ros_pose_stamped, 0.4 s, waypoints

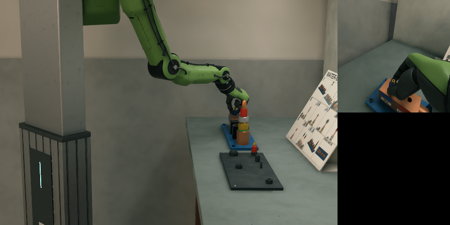R 645 -139 79, 23 36 -91, 88 -48 3, 3, tips 16 35 124, 16 61 125, 7 44 63, -10 43 55. Base. Camera -1082 -1558 560, 68 71 -22, 72 -69 1
pose: {position: {x: 0.6451, y: -0.1393, z: 0.0795}, orientation: {x: -0.838, y: -0.501, z: -0.194, w: 0.097}}
gripper: {position: 0.0026}
thumb: {thumb_x: 0.0161, thumb_y: 0.0349, thumb_z: 0.1239}
index: {index_x: 0.0155, index_y: 0.0606, index_z: 0.1248}
middle: {middle_x: 0.0066, middle_y: 0.0445, middle_z: 0.0630}
ring: {ring_x: -0.0099, ring_y: 0.0429, ring_z: 0.0554}
base: {forward: 0.0000, left: 0.0000, turn_left: 0.000}

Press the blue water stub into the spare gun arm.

pose: {position: {x: 0.6437, y: -0.1407, z: 0.0835}, orientation: {x: -0.839, y: -0.501, z: -0.189, w: 0.099}}
gripper: {position: 0.0000}
thumb: {thumb_x: 0.0185, thumb_y: 0.0649, thumb_z: 0.1102}
index: {index_x: 0.0213, index_y: 0.0323, index_z: 0.1112}
middle: {middle_x: 0.0066, middle_y: 0.0446, middle_z: 0.0631}
ring: {ring_x: -0.0099, ring_y: 0.0426, ring_z: 0.0556}
base: {forward: 0.0002, left: 0.0000, turn_left: -0.001}
